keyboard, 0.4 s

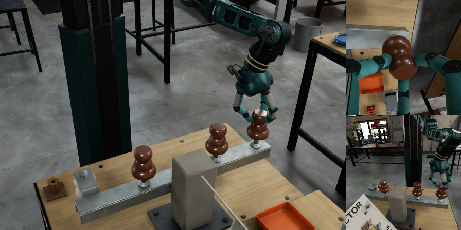R 254 636 937, 28 96 1, 96 -28 6, 41, tips 0 -29 151, 25 14 152, -24 14 151. Base. Camera 878, 1 56 83, 100 -1 0

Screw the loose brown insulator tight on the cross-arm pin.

> d1 f1 w1 e49 x14
